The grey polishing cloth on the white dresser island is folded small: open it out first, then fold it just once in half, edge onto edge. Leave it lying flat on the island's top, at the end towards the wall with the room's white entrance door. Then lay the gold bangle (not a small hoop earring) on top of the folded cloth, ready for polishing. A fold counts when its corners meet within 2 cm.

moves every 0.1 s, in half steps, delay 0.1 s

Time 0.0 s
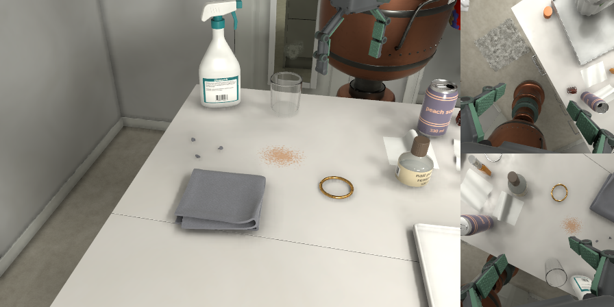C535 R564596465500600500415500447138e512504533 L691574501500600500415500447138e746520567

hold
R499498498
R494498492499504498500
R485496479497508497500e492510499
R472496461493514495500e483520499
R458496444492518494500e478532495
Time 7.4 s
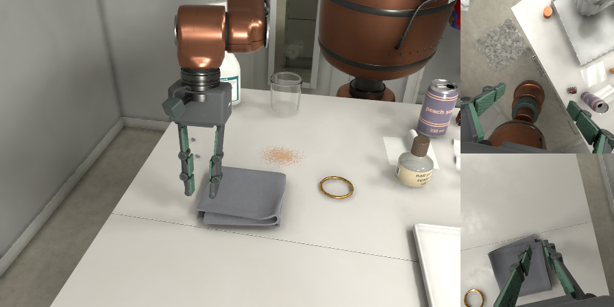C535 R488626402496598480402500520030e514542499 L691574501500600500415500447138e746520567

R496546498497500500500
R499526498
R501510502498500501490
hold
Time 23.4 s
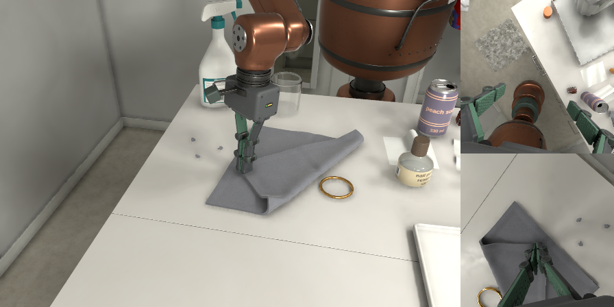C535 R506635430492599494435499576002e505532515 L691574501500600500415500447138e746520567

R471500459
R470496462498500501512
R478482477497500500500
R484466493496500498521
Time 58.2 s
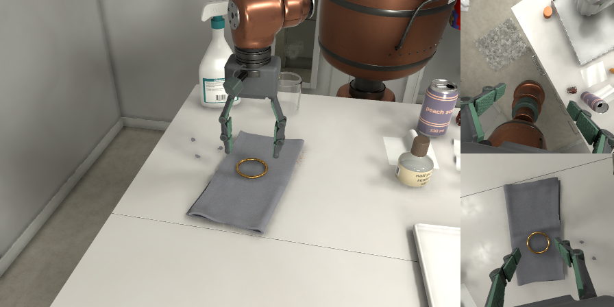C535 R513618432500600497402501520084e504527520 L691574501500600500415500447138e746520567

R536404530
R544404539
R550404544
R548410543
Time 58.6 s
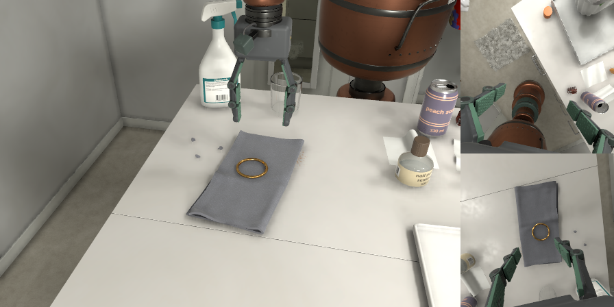C535 R520601438500600497402500520084e501525527 L691574501500600500415500447138e746520567

R536436530
R519468516
hold
R500500500
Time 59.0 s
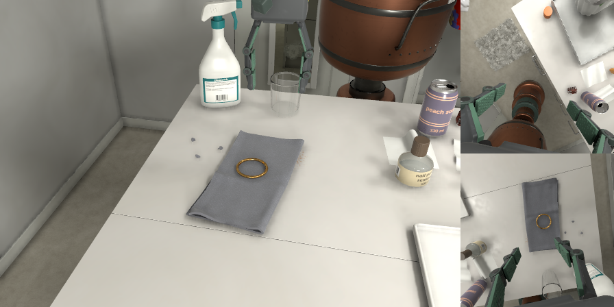C535 R524593442500600498402500520084e500523530 L691574501500600500415500447138e746520567

hold
hold
hold
hold
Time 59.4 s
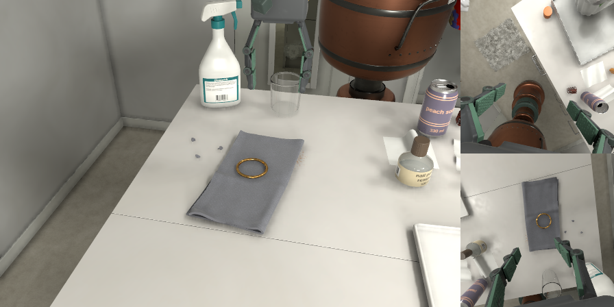C535 R524593442500600498402501520084e500523530 L691574501500600500415500447138e746520567

hold
hold
hold
hold
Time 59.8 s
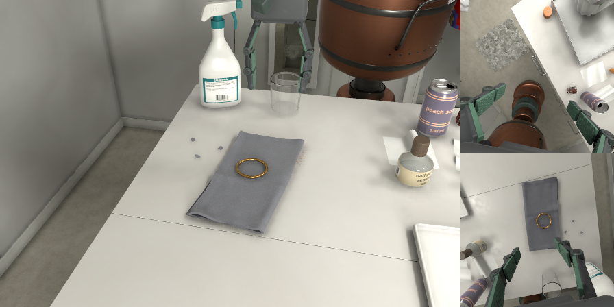C535 R524593442500600498402501520084e500523530 L691574501500600500415500447138e746520567

hold
hold
hold
hold
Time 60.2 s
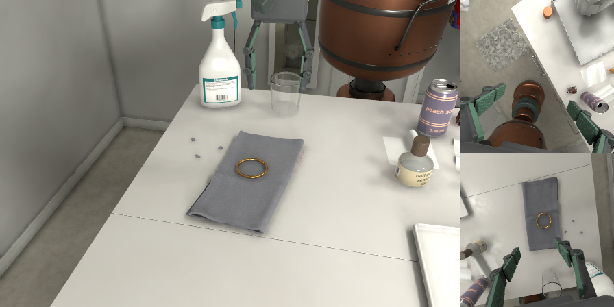C535 R524593442500600498402501520084e500523530 L691574501500600500415500447138e746520567

hold
hold
hold
hold
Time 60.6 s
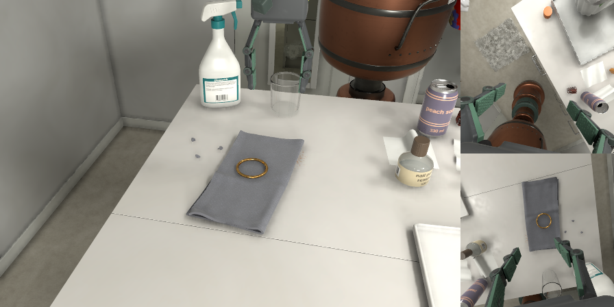C535 R524593442500600498402501520084e500523530 L691574501500600500415500447138e746520567

done
